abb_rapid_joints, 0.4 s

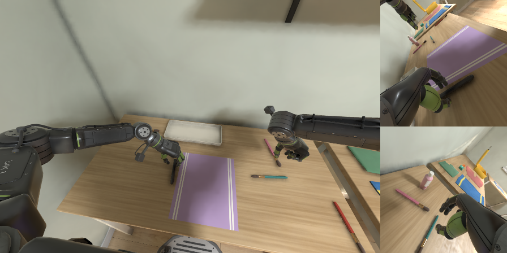R joints 101 44 -121 106 67 -94 141, 470 -309 938, 0 0 -100, 22 -98 0, 31, tips 15 24 124, 24 69 125, 6 70 125, -10 40 66, -21 40 60. L joints 69 50 -96 96 105 -42 -54, 426 143 834, -1 -1 -100, -8 100 -1, 31, tips 15 -24 125, 23 -70 126, 6 -70 125, -10 -40 66, -21 -39 60. Torso joints 461. Base. Camera 103 12 1431, 68 11 -72, 15 -99 0
T_ROB_R: MoveAbsJ [101.2,44.3,-121.1,105.9,67.2,-93.9,141.1], vmax, fine, tool0;
T_ROB_R: g_MoveTo 31.0;
T_ROB_R: Set_thumb [15.1,23.8,124.5];
T_ROB_R: Set_index [23.8,69.4,125.4];
T_ROB_R: Set_middle [6.0,70.2,125.4];
T_ROB_R: Set_ring [-10.0,40.0,65.8];
T_ROB_R: Set_little [-21.3,39.6,59.7];
T_ROB_L: MoveAbsJ [68.9,49.5,-96.4,96.1,105.0,-42.4,-53.7], vmax, fine, tool0;
T_ROB_L: g_MoveTo 31.4;
T_ROB_L: Set_thumb [14.5,-23.6,124.6];
T_ROB_L: Set_index [23.4,-70.0,125.7];
T_ROB_L: Set_middle [5.8,-70.1,125.3];
T_ROB_L: Set_ring [-10.0,-40.3,66.5];
T_ROB_L: Set_little [-21.5,-39.3,60.1];
Set_torso [460.8];
Set_base [0.0,0.0,0.0];

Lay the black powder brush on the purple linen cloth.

T_ROB_R: MoveAbsJ [101.1,44.1,-121.1,105.7,67.2,-93.8,141.0], vmax, fine, tool0;
T_ROB_R: Set_thumb [15.1,23.7,124.5];
T_ROB_R: Set_index [23.9,69.5,125.4];
T_ROB_R: Set_ring [-10.1,40.3,66.5];
T_ROB_R: Set_little [-21.0,39.6,59.8];
T_ROB_L: MoveAbsJ [65.1,47.4,-96.2,92.3,104.8,-40.4,-56.6], vmax, fine, tool0;
T_ROB_L: g_MoveTo 31.5;
T_ROB_L: Set_thumb [14.6,-23.4,124.6];
T_ROB_L: Set_index [23.3,-70.1,125.9];
T_ROB_L: Set_middle [5.8,-70.3,125.4];
T_ROB_L: Set_ring [-10.0,-40.3,66.9];
T_ROB_L: Set_little [-21.3,-39.3,60.2];
Set_base [0.1,0.2,0.0];
